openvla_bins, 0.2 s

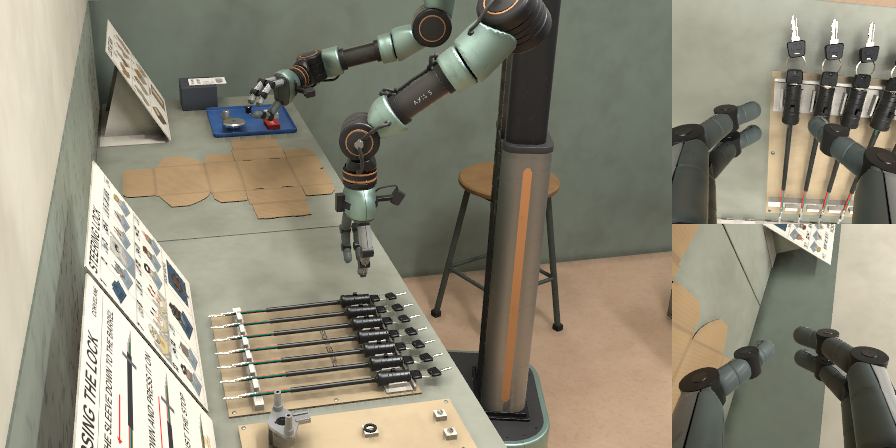R -185 -276 2097, -53 52 -67, 0 -79 -62, 17, tips 0 -17 146, 12 16 146, -12 16 147. L 40 66 1594, -1 91 41, 24 40 -89, 40, tips 0 30 145, 12 -28 147, -12 -28 147. Base. Camera 804, 1 -91 -41

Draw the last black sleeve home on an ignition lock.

128 128 128 128 128 128 33 128 128 128 128 128 128 128 128 128 132 106 133 127 128 128 122 128 130 128 128 126 128 128 126 128 128 128 128
